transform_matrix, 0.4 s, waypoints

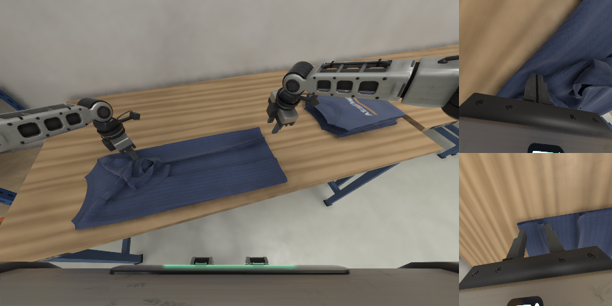R 537 -162 898, 20 5 -98, -95 -25 -21, 38. L 453 363 819, -6 -6 -100, -71 -70 9, 2. Base. Head 0 54. Camera 113 0 1314, 58 0 -81, 0 -100 0
right matrix: 0.253 -0.946 0.202 0.537 -0.968 -0.247 0.055 -0.162 -0.002 -0.209 -0.978 0.898; gripper: 0.038
left matrix: 0.703 -0.708 -0.063 0.453 -0.711 -0.701 -0.058 0.363 -0.003 0.085 -0.996 0.819; gripper: 0.002
base: 0.000 0.000 0.000
head: 0.000 0.949

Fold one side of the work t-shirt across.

right matrix: 0.253 -0.946 0.202 0.537 -0.968 -0.247 0.055 -0.161 -0.002 -0.209 -0.978 0.897
left matrix: 0.708 -0.703 -0.065 0.452 -0.706 -0.705 -0.065 0.363 0.000 0.091 -0.996 0.816; gripper: 0.011
base: 0.001 0.000 0.000
